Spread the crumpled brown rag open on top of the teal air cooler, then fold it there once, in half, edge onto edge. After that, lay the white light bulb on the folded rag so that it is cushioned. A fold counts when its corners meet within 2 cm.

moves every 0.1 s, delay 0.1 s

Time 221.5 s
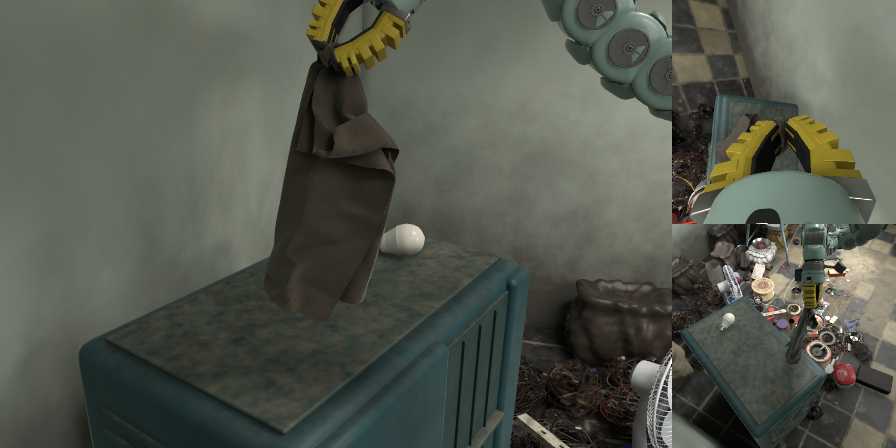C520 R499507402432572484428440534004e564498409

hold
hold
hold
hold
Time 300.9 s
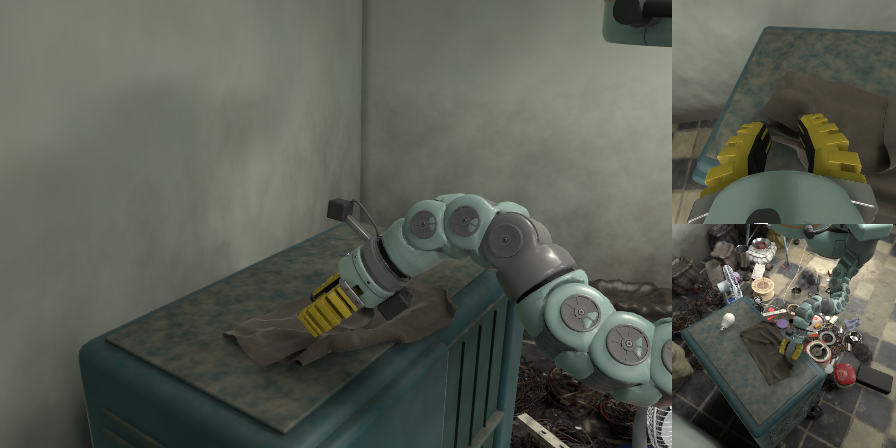C520 R495584416426565519525500597036e557571380

R518479494
R511488496499499498500
R504496498
hold
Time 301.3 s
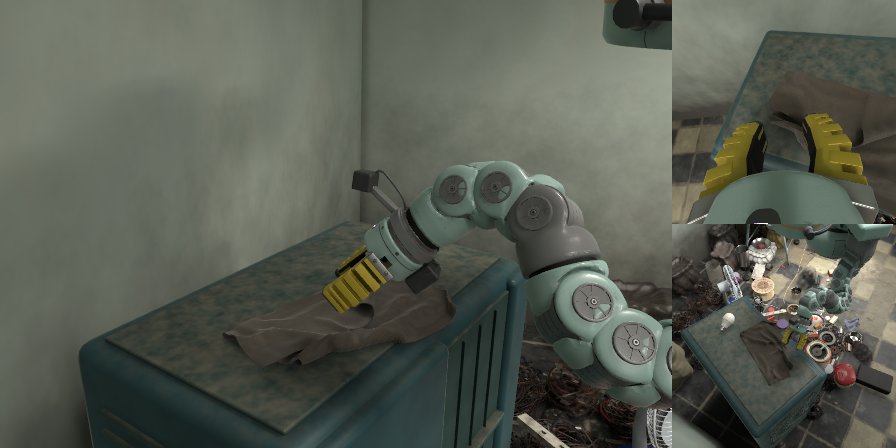C520 R502576415427566518524500597041e557566377

hold
R499502500501497499500
R497503500501492498500
R496505500500487497500
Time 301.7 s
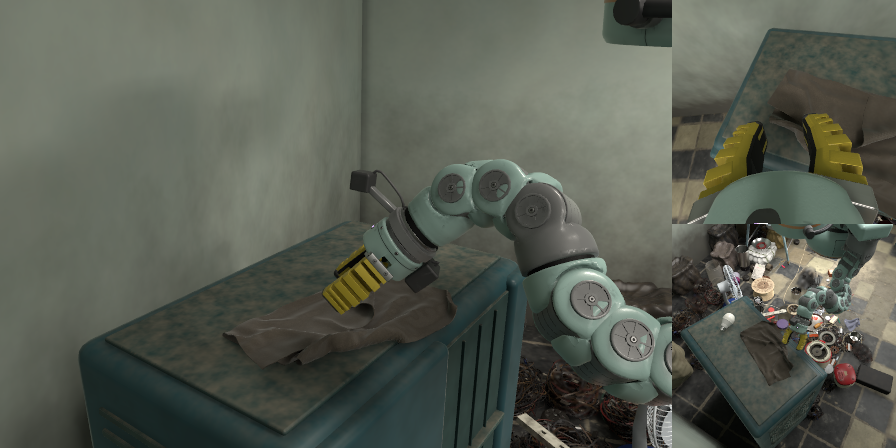C520 R501577414428567516521499598041e557565377

R495505501500484496500
R495505501501482496500
R495505501501481496500
R495506500501481497500
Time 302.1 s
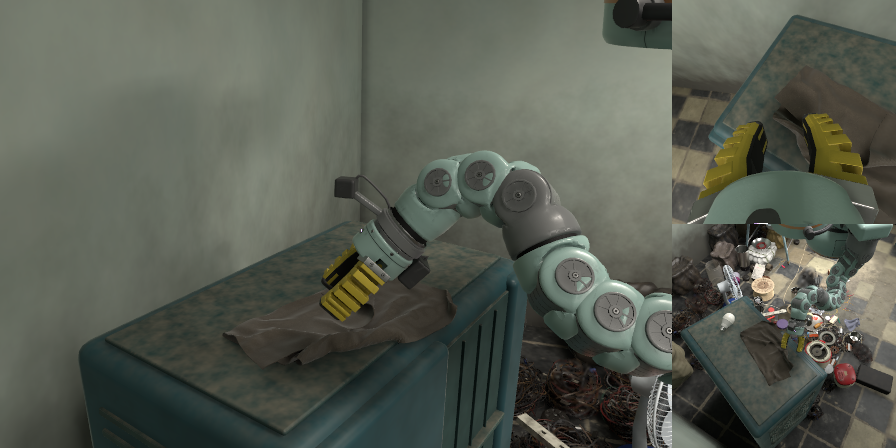C520 R499579415431572500497498600041e558564387

R495506501501481497500
R495505500501481497500
R495505501501482496500
R495506501501482496500
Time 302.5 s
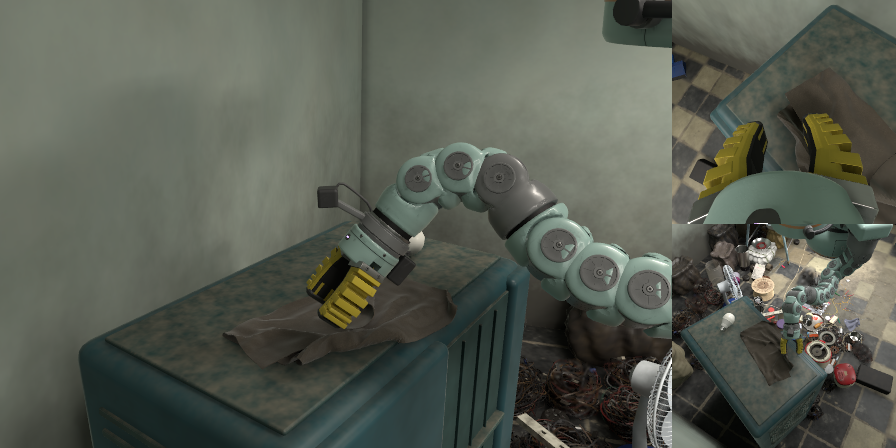C520 R496583415439577481466497594041e560559405

R496507501500481496500
R496506501500483497500
R496505501501485497500
R496507501501489498500
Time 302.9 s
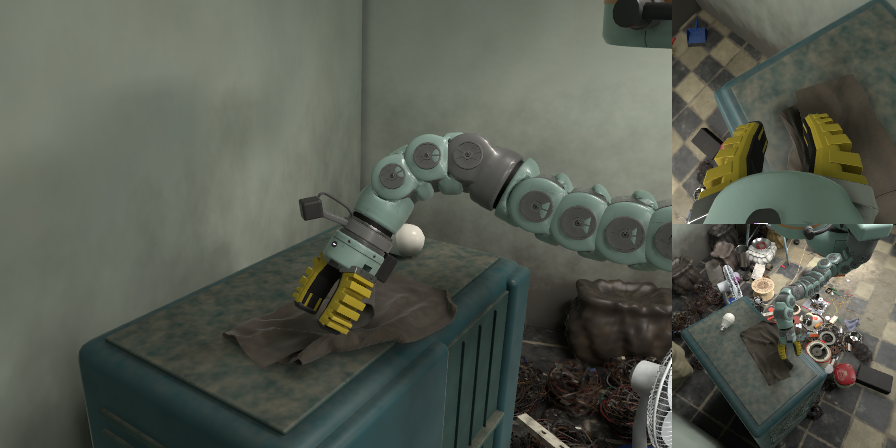C520 R495586415450580468446499584041e560551416

R497509501501494498500
R498511500
R498512500501499499500
R499515501501500498500
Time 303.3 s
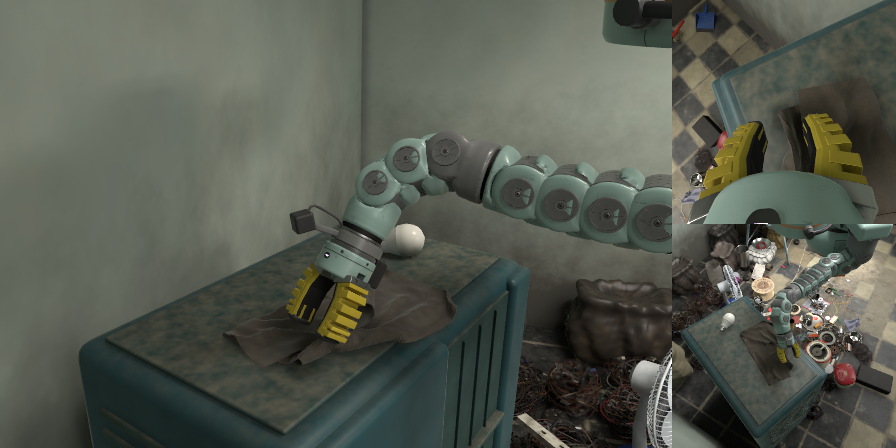C520 R493590415454582465439500579041e556547418

R499516500502500498500
R498516499
R498514501501500499500
R499508501501500499500
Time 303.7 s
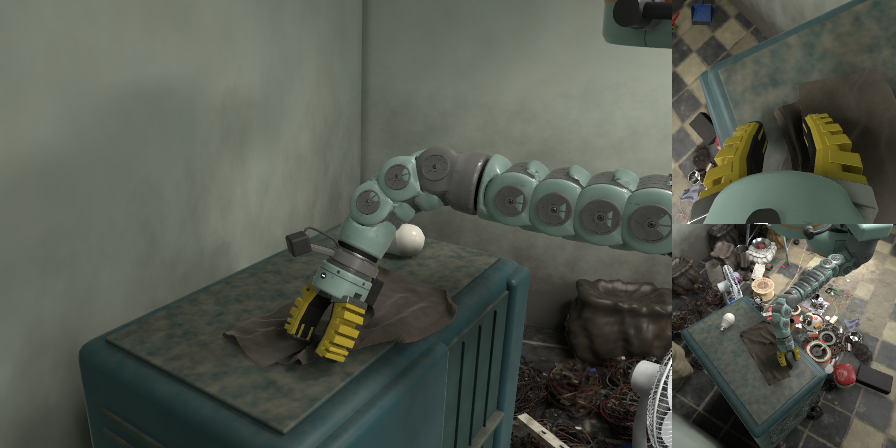C520 R493597415457583466438500579041e553549417

hold
hold
R500501501500501500497
hold
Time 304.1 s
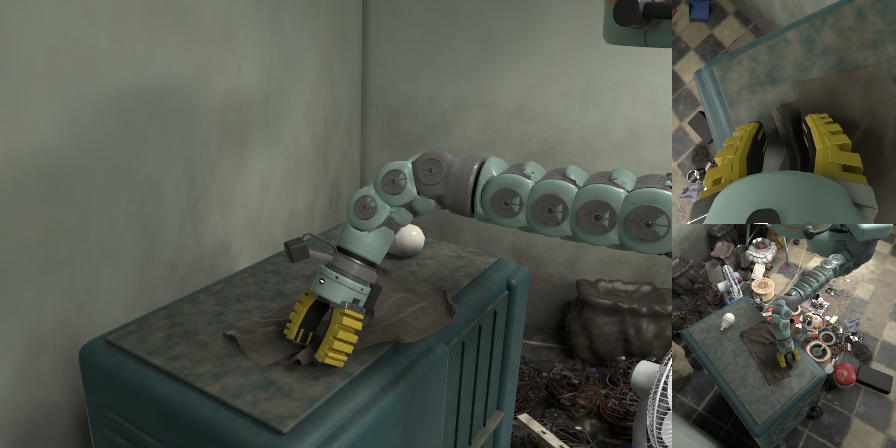C520 R492598415457584467438500579041e553549417

R500500500500500500493
R499500501
R499500501500500500490
R499500501
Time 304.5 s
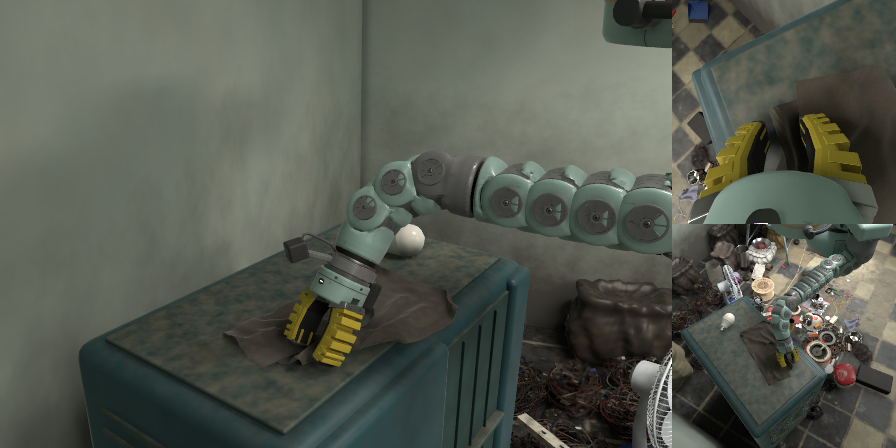C520 R492598416457584467439500579034e552549417

R499501501500500500491
hold
R499500501500500499492
R499500501
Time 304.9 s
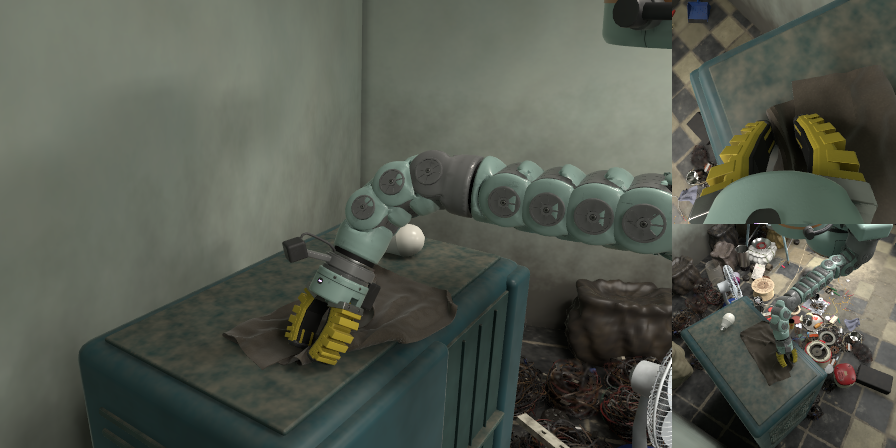C520 R492598416457584467439500579023e552549417

R498500501500500500490
R499500502500500500490
R499500501
R499500502501500500496
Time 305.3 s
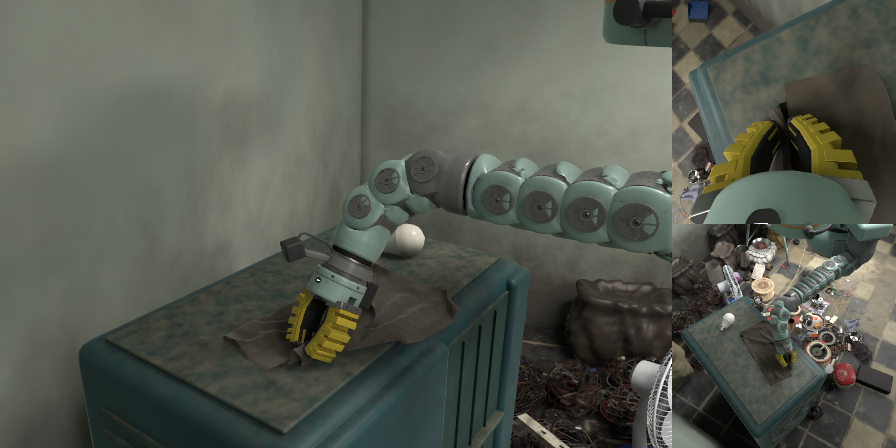C520 R491598417457584466439501579011e550548416

R499500502
R499500501500500500497
R499500501
hold
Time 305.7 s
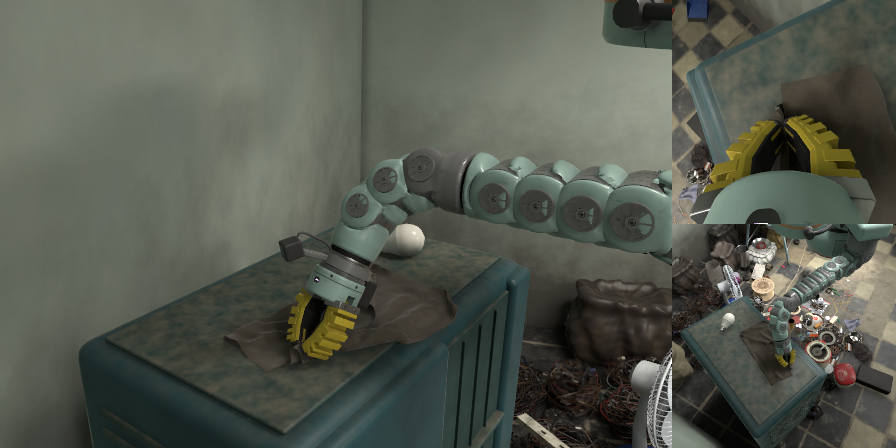C520 R491598417457584467439500579002e549547416

R499500501500500500505
hold
hold
R500501500
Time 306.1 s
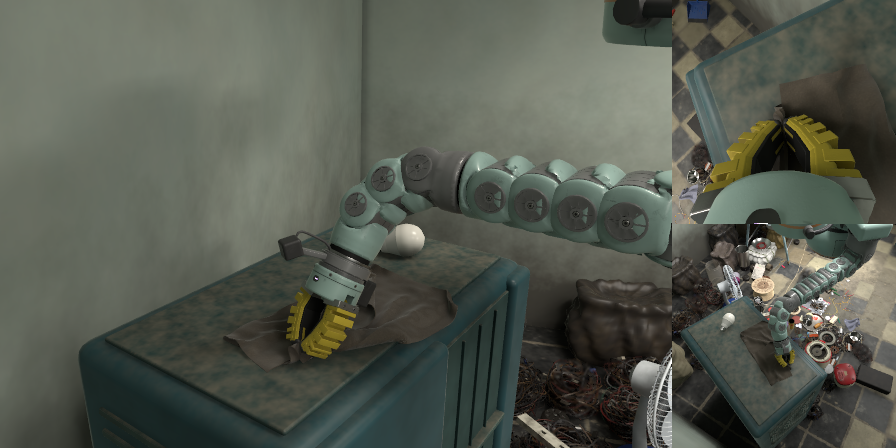C520 R491598418457584466439500579002e548547415

hold
hold
hold
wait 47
R500498500
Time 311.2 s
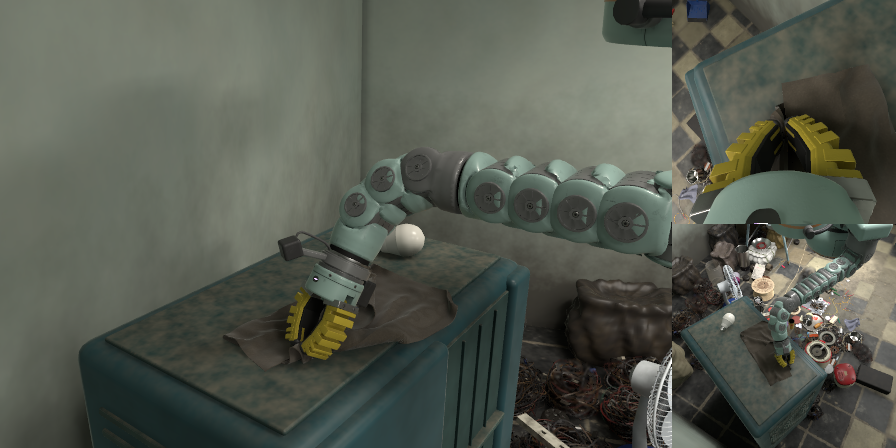C520 R490598418457584467439500579005e548547415

R500493500e502504500
R500489501500500501500e503506502
R500489501e503501501
R500489500499500501500
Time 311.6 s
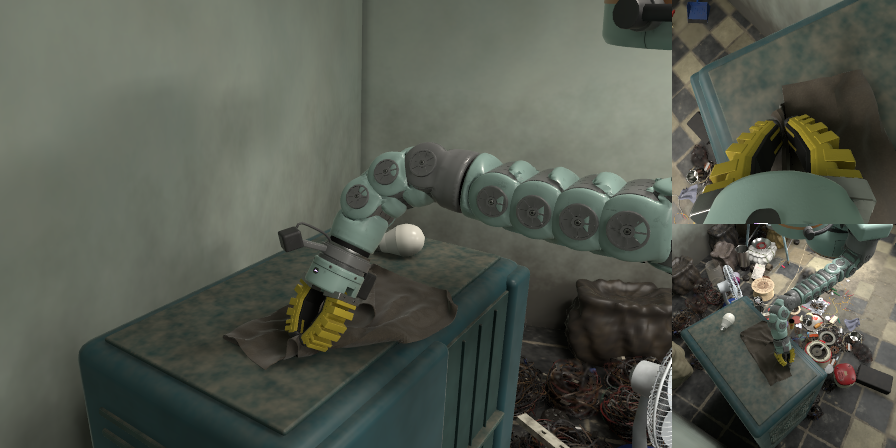C520 R490595418456584467439500579005e549548415

R500489500
R500489501
R499488500499500501500
R499488500
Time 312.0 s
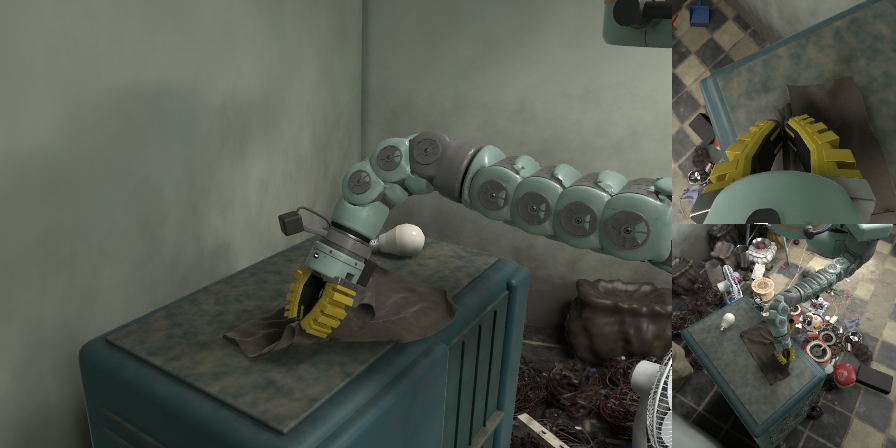C520 R490590418455583466439499579005e549547416

R500489500
R499490500499499501500
hold
R500499500500500500500
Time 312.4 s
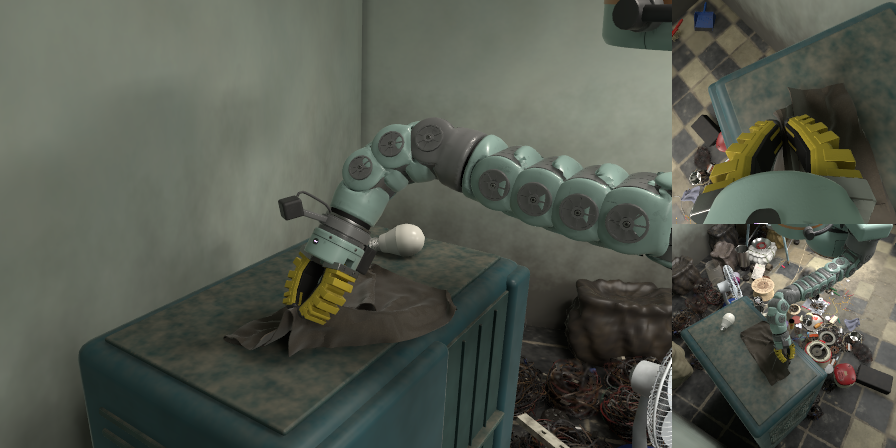C520 R490585418455582465438500579005e550543417

hold
R500500500
hold
hold
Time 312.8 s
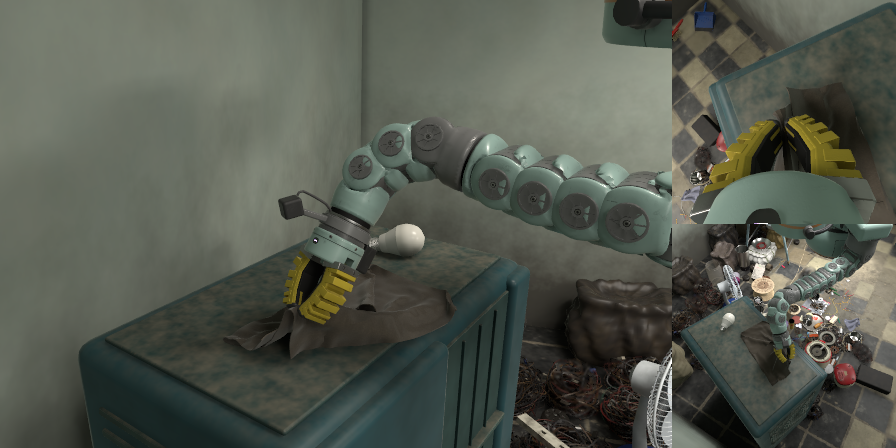C520 R490586418455582465439500579005e550544417

hold
hold
hold
R499501501500502500500
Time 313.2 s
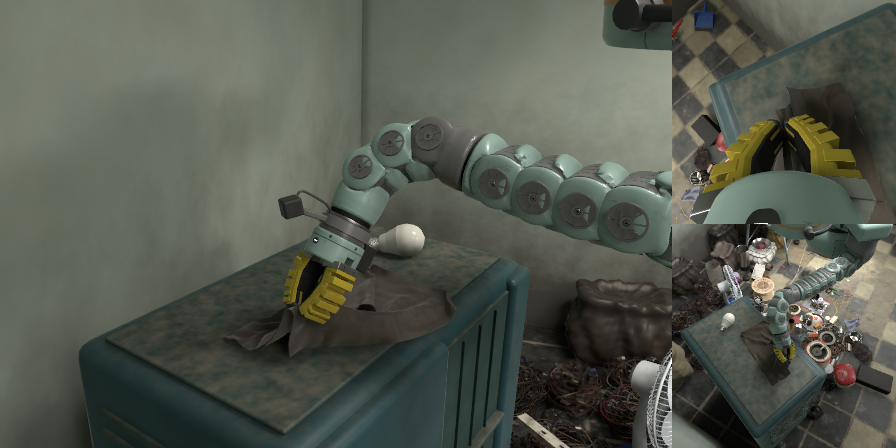C520 R490585418455582465439500579005e550543417

R499502501500504501500
R499502501499505501500
R500503501499505501500
R499501502500504501500
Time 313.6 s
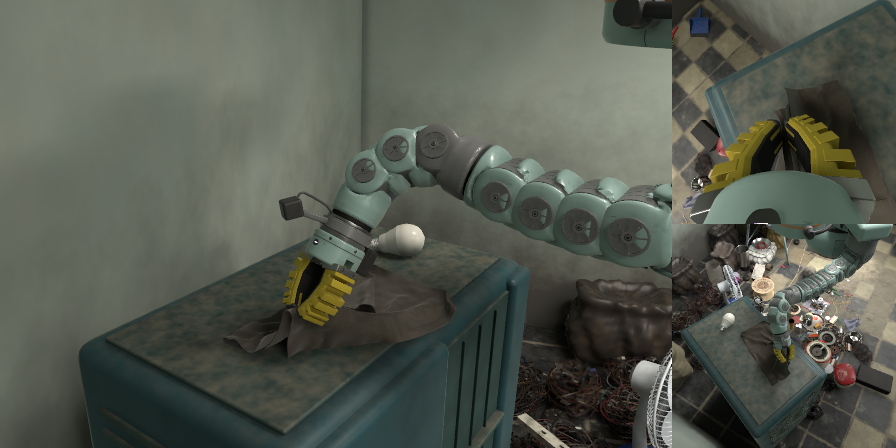C520 R490586419452581467443500582005e550547416

R499502501500504501500
R499503501499504501500
R499503501499504501500
R498501502499505501500
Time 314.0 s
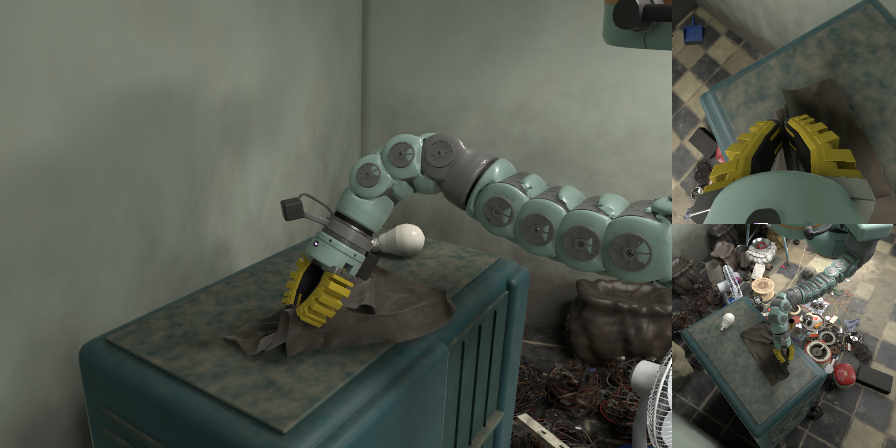C520 R489587419449580470448500586005e551551415

R498501501499505501500
R499502501500505500500
R499503502500504500500
R498503503499504501500
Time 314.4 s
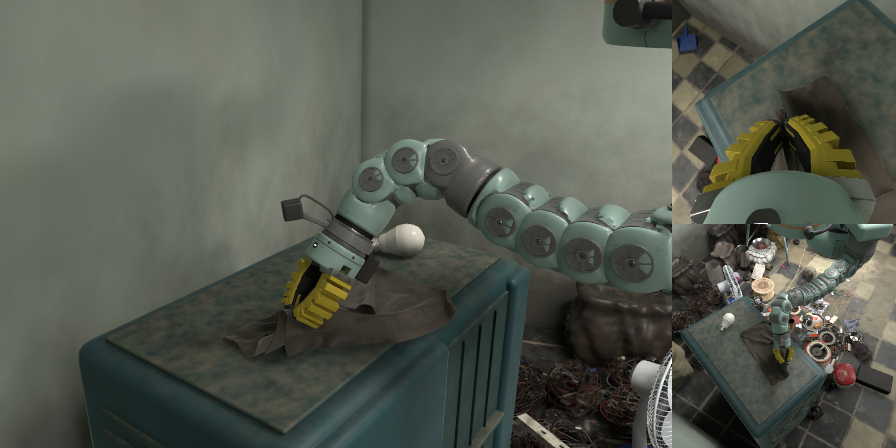C520 R488588420446580473455500589005e552554414

R498503503499504502500
R497504504500504502500
R496506505500504502500
R494506507499504502500
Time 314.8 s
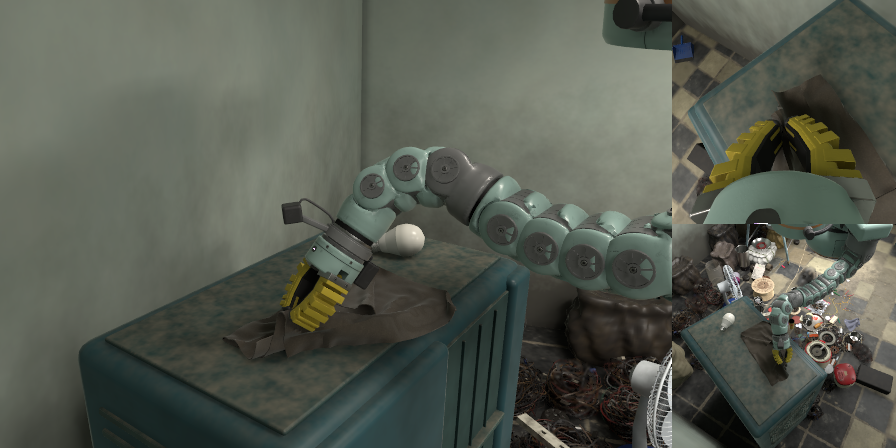C520 R487590422442578476461500592005e552557414

R494507507499504502500
R494508507499504502500
R496510506499503502500
R499509503
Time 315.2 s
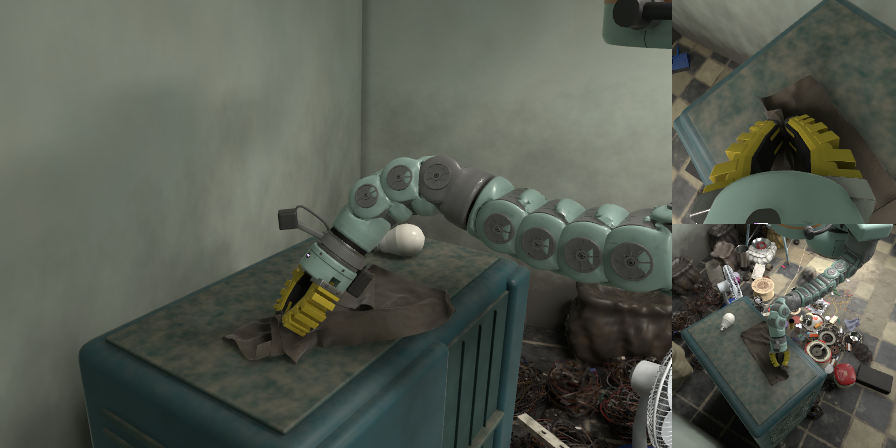C520 R484593425439576477465501594005e552556415

R501509500
R501506498
hold
hold
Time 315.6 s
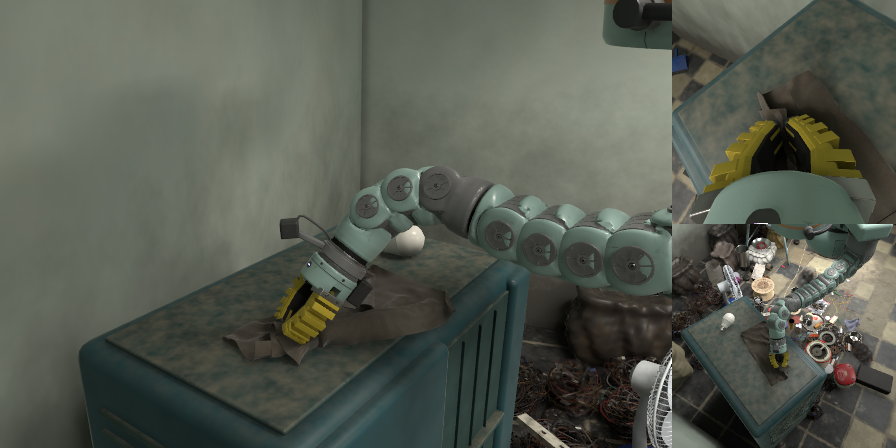C520 R485596425439576477466500594005e552558415

hold
hold
R500500500500500500526
hold
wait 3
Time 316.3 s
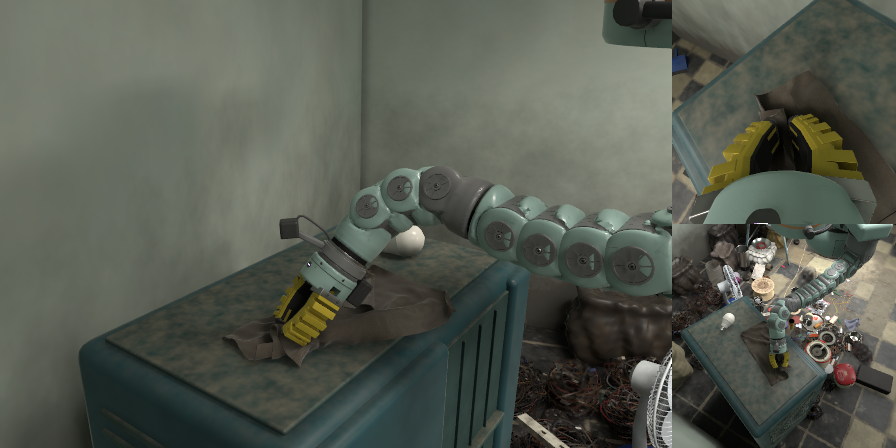C520 R485596425439576477466500594018e552558415

hold
hold
hold
R501496500
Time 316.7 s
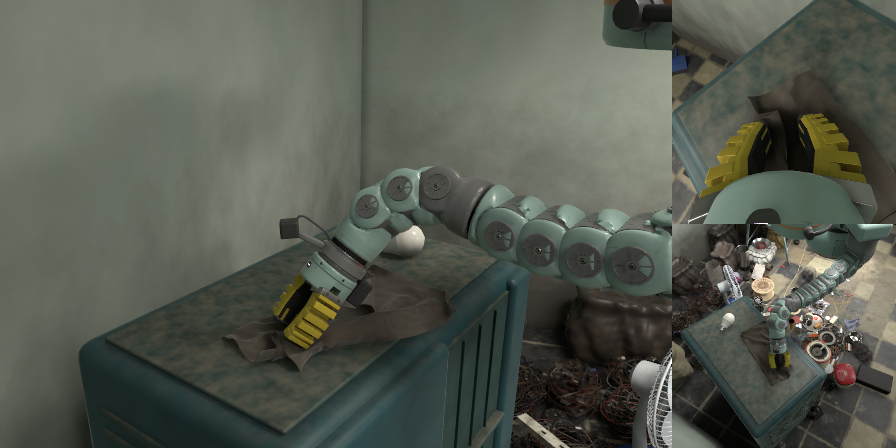C520 R485596425439576477466500594032e552558415

R502488500500500501500
R503481499500501502500
R503479499499501502500
R504481497499502502497
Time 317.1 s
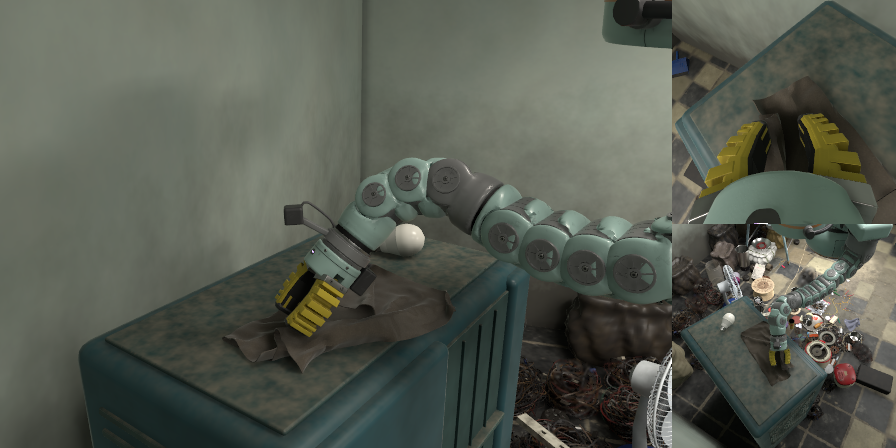C520 R486590424437575478467500594032e553559415

R506484496499505502500
R508488492500508501496
R510491490500511501500
R512492488499513501500
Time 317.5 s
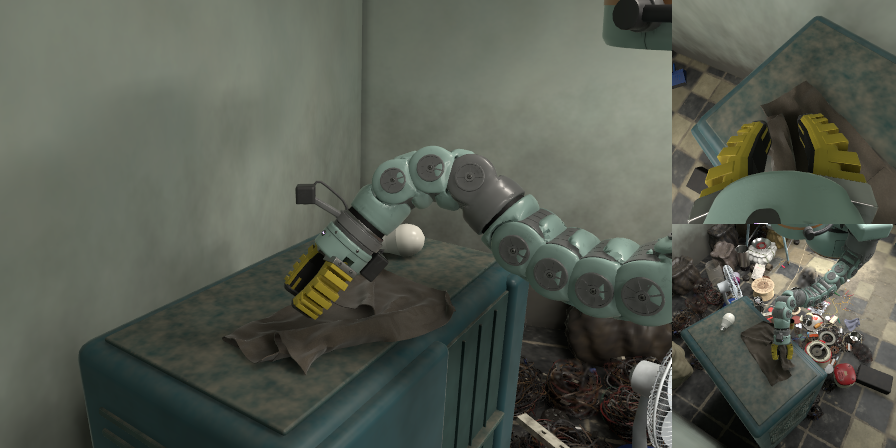C520 R489583422433573484476499597030e556562412

R514492488499516502500
R515491486499518502496
R515491486500518501500
R513491487500517501500e501507474
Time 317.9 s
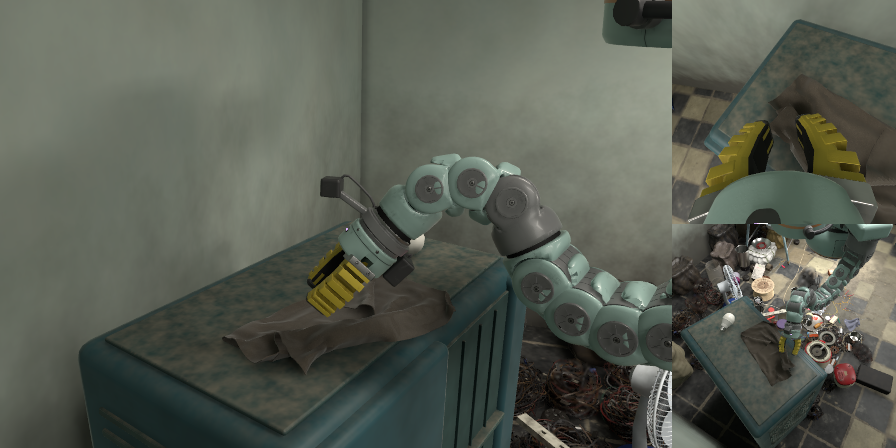C520 R496579417429570501500499600028e560569404

R510493489499514501500e499505477
R507495493499510500500e498502483
R504498497500506499500
R501499499500502500500
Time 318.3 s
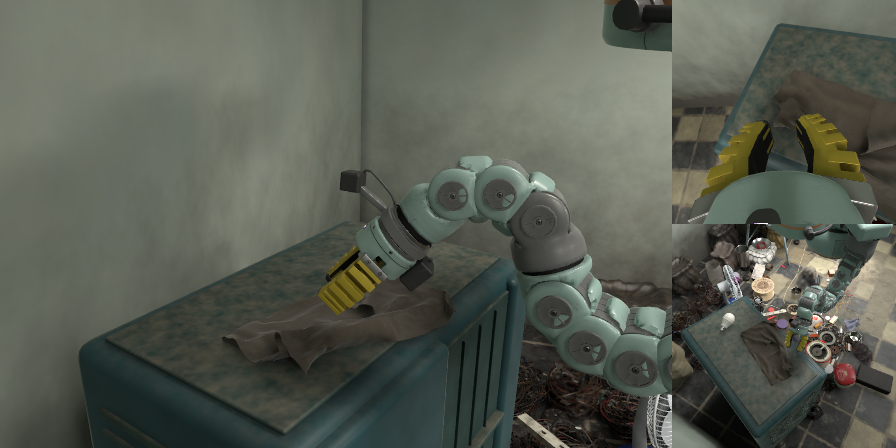C520 R500576413429570514519500598028e561572395

hold
hold
R499502510500502499504
R497505521500505499514e496498504
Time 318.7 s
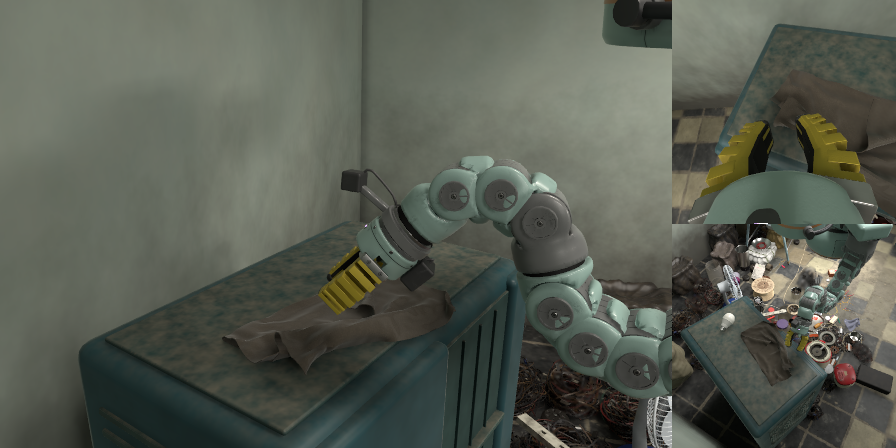C520 R500576413430570514520500598028e561572394

R495507534499508499500e493496505
R494509541499509498520e492493509
R494511546500510498500e494492514
R495514546500510498505e497493520
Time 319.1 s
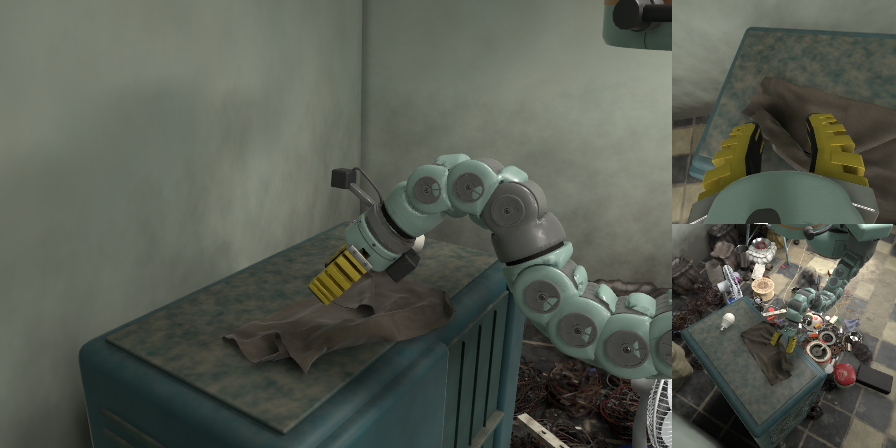C520 R497579428433572521531500595051e558569397

R497520543499508497500
R498523540499507497500
R499523532499505497500
R500520523499504498500
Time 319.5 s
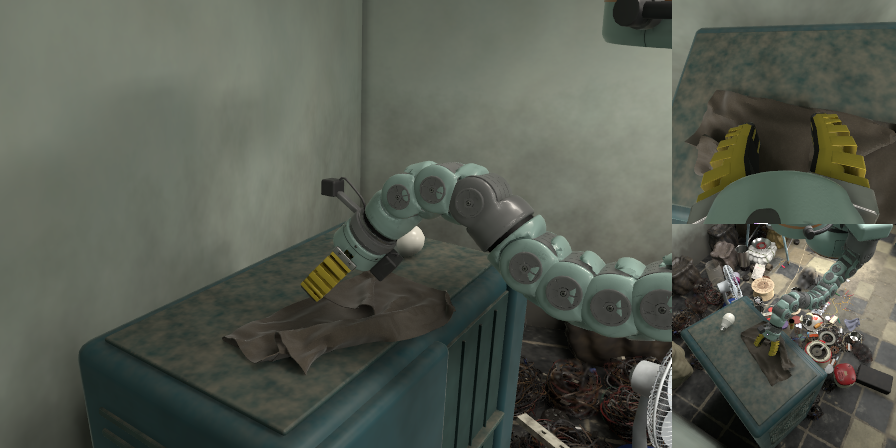C520 R496589446440576527541500591054e557566408

R501517513
R501514505500501500500
R501514501
R500513500
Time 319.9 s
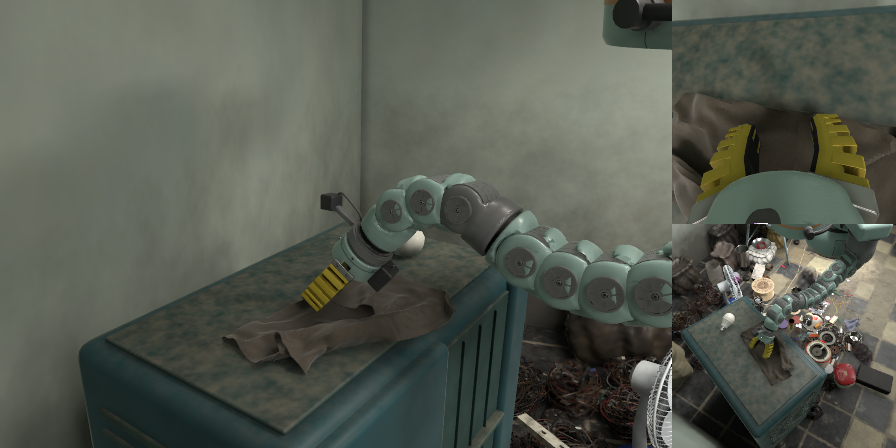C520 R496597451443577528544500590054e558567412

R500508500
hold
R500501499500500500497
hold
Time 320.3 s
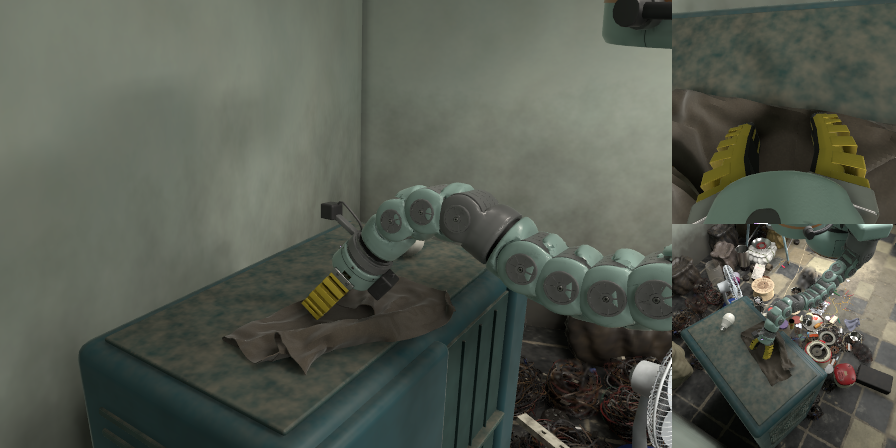C520 R496598451442577528544500590054e558568412

hold
hold
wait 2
R500502500
hold
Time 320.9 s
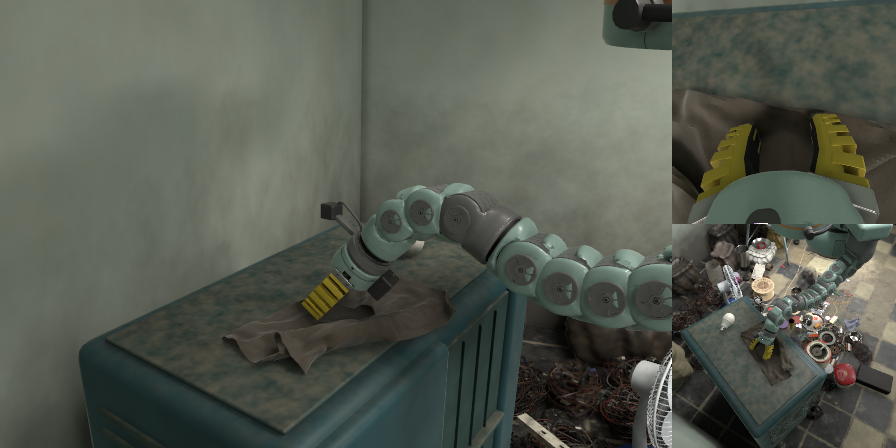C520 R496598451442577528544500590053e558568412

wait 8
R500502500500500500500
hold
hold
hold
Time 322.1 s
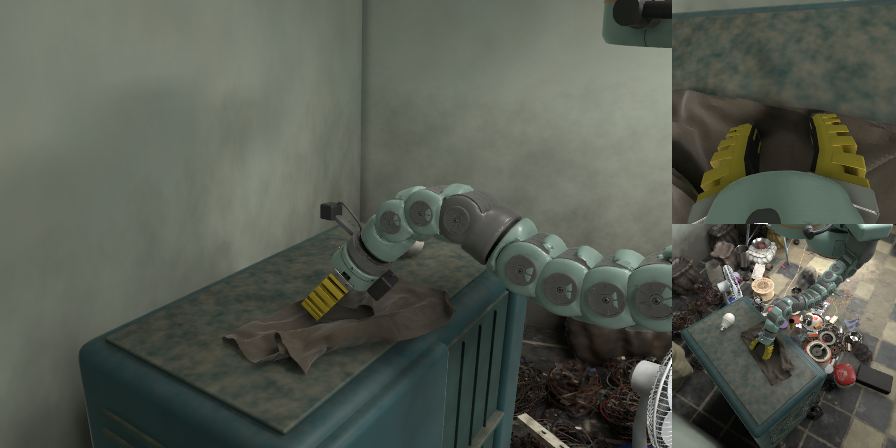C520 R496598451442577529544499590053e558569411

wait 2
Re499502500
Re499493495
hold
Re499488493
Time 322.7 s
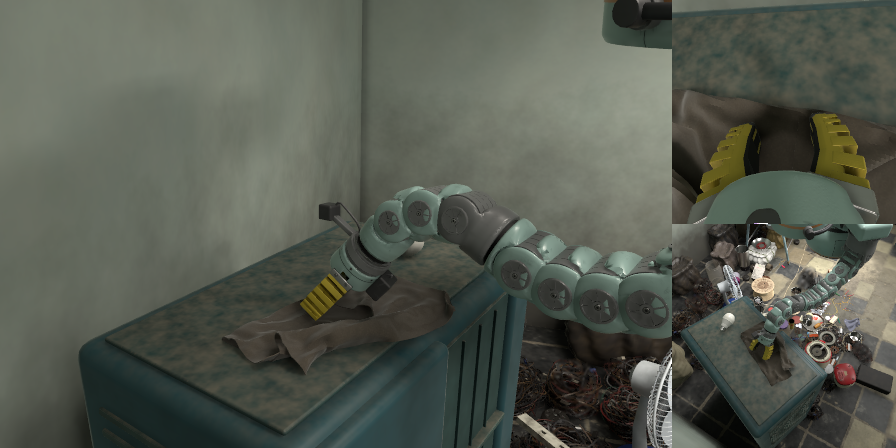C520 R495599451442577528543499590053e557568411

R503501500500501500500
Re496488492
Re495489492
R501501500e494490494
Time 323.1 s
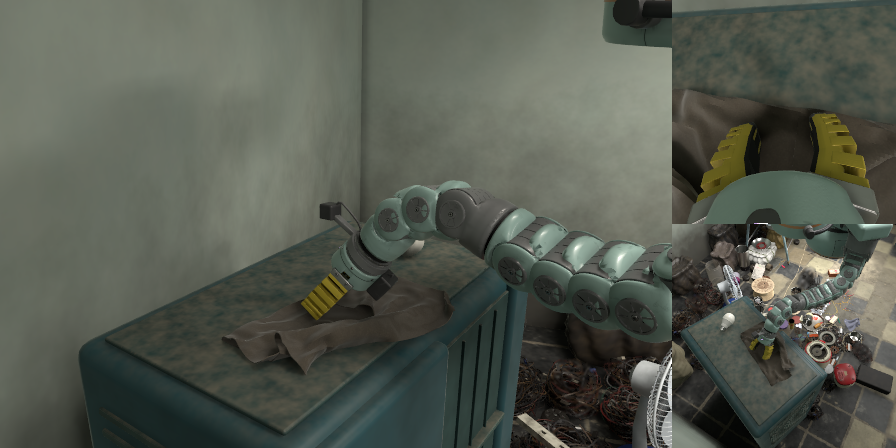C520 R495599451442577528544500590052e557565409

R501501501e495489494
Re495489495
R496501504501499502500
R491501507502498504500
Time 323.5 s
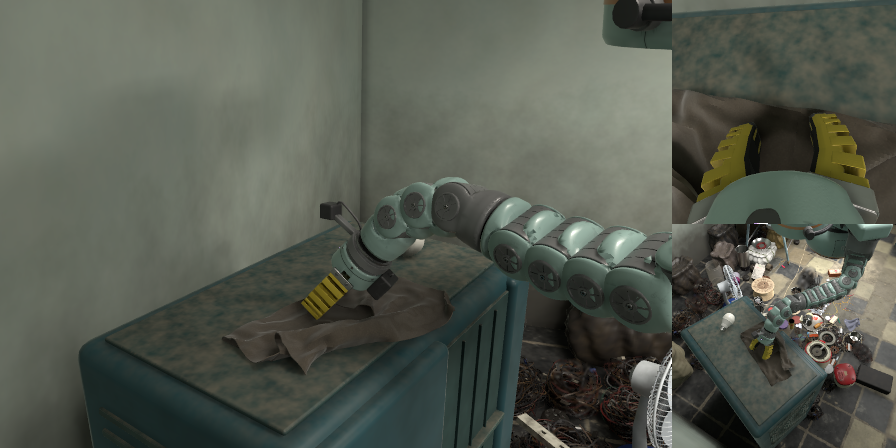C520 R495599451442576528544500590052e554560407

R489501510502497505500
R488502510502497505500
R487502511502497505500
R487502510502497505500e498498516
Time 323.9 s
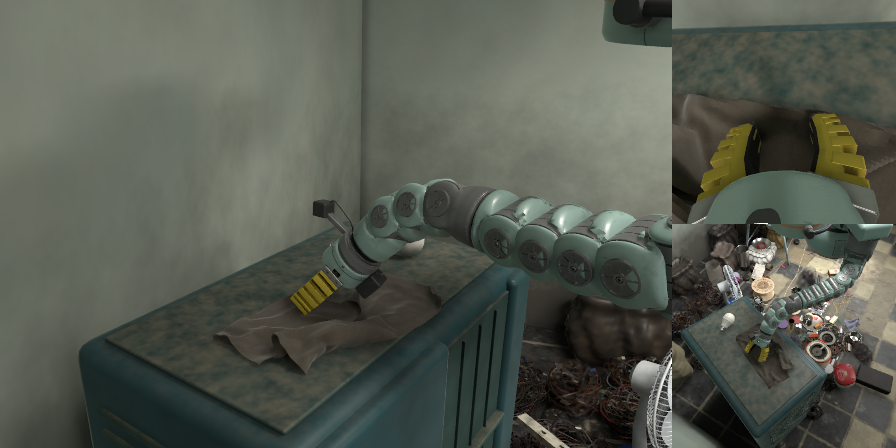C520 R490599456436571528540500592052e552558410

R490502508502498505500e500500513
R494502507501499504500e501497513
R495502506501499503500e504498514
R496499505501498503500e507504511
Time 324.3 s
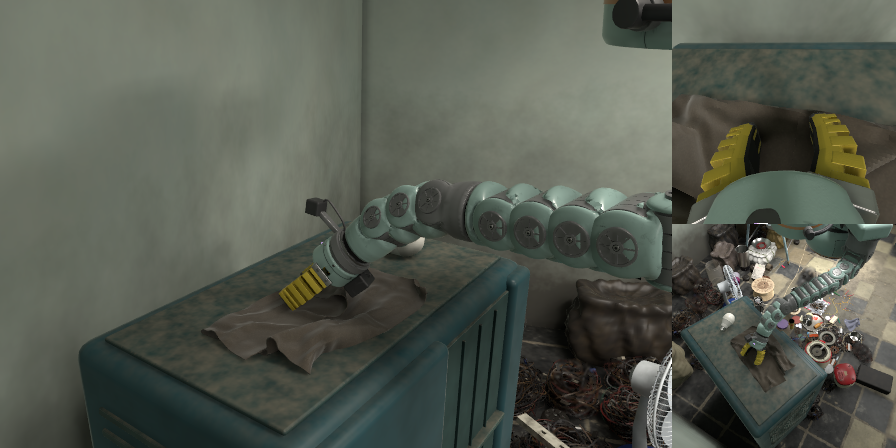C520 R486598459431566529538500593052e552556416

R499493501501499504500e506516501
R501487499501500505500e506519494
R501485498501500505500e506513493
R502483495501499504500e505509493
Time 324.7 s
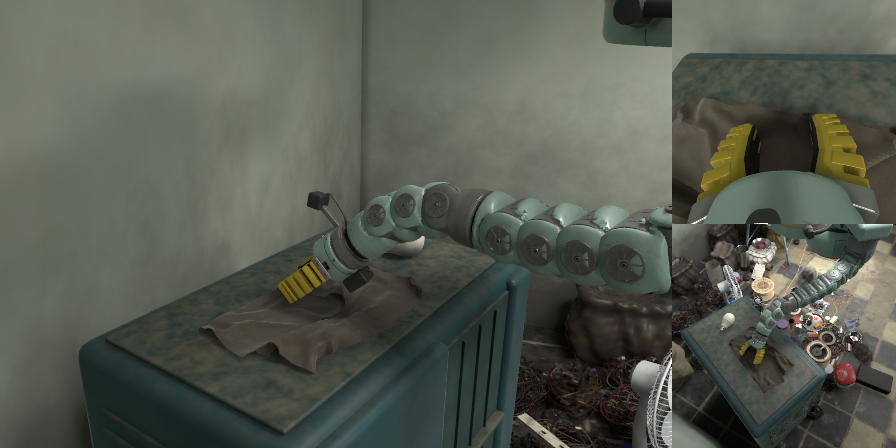C520 R485595459427562529537500593052e554560417

R503479484501497501500e504504487
R502474473500496499500e504499484
R501474463499495496500e503497484
R502475458498494493500e502495487
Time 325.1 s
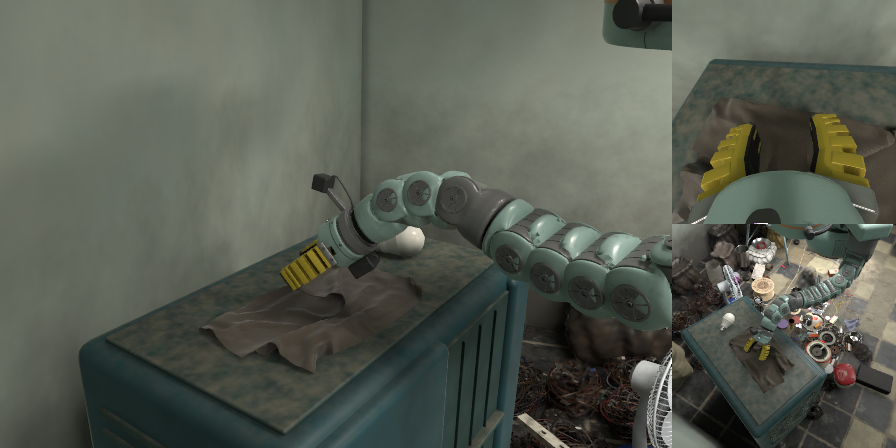C520 R487584449426562525532500595052e557562410

R502480455498493493500e500494488
R502484455498493494500e500496489
R502492455498492494500
R502499457498492495500
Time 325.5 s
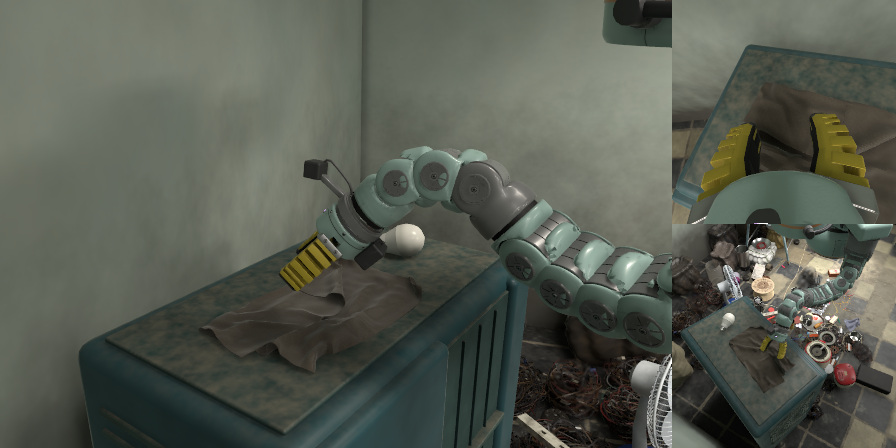C520 R488577432430569518523499597052e557561406

R501503465498493497500
R500503475499495498500
R500502487499497499500
hold
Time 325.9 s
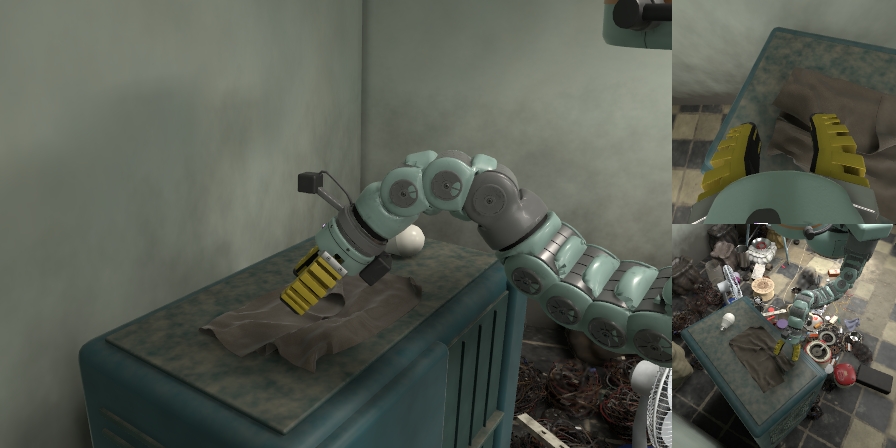C520 R488579418431572511515499599052e558563402

hold
hold
R499508499500498498488
R498517497500495495468
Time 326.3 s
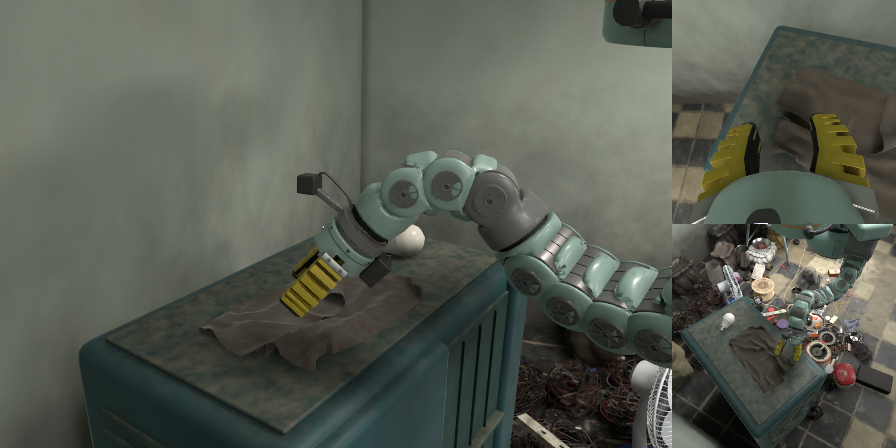C520 R488579418432572510514500599052e558563402

R497524495500493493500
R497528495499492492461
R498525497499494493500
R499519498500496496500
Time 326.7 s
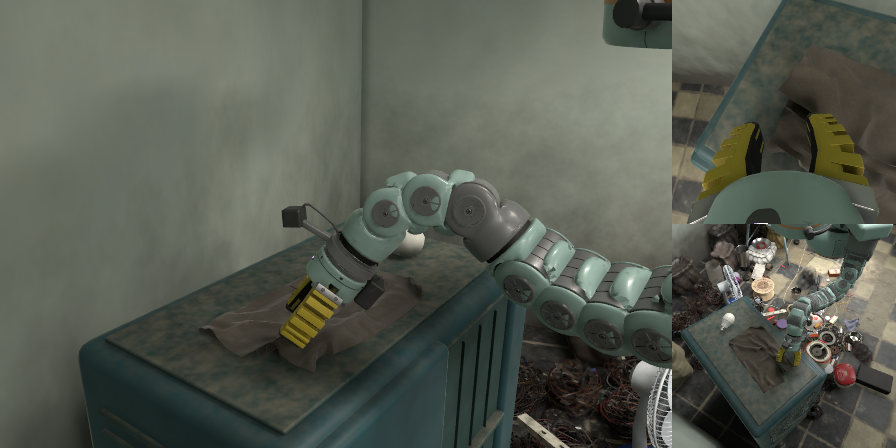C520 R487590416439579502503500600044e555565401

R499515498
R500514499500499499500
R500513500
R500512500
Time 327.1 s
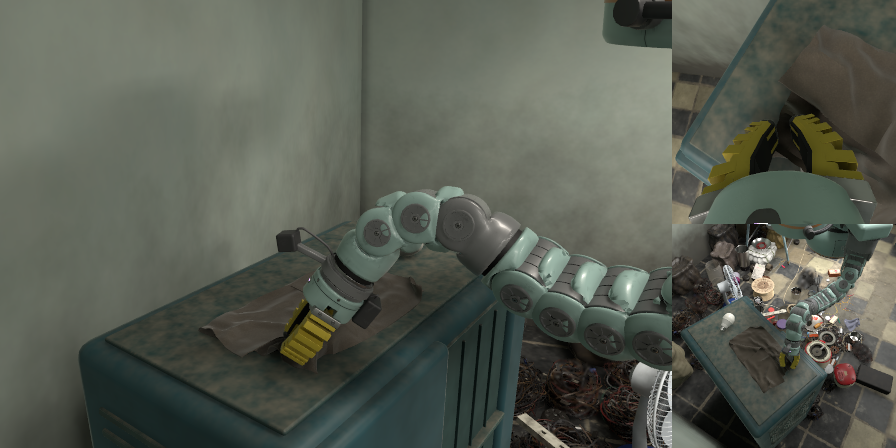C520 R487597415442581500500500600015e553568400

R501508500
R501503501500500500496
R501502501500500500500
hold
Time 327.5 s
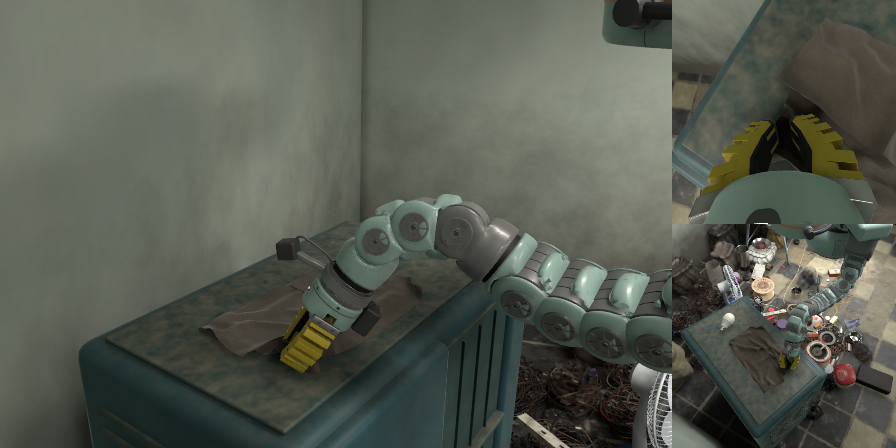C520 R487599415441581500500500600015e554569399

hold
R501502500500500500493
R501502500500500500493
R501503501500501500505
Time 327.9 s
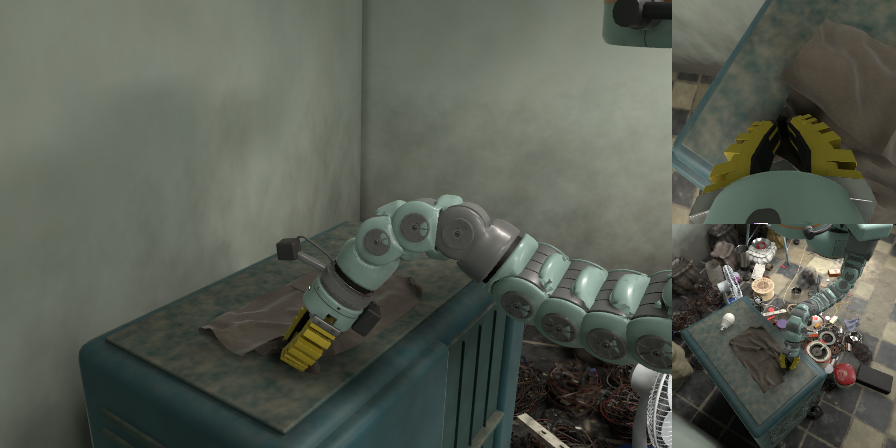C520 R487599415441581500500500600007e554569399

R501503501500501499508
hold
hold
R503502496499500500500
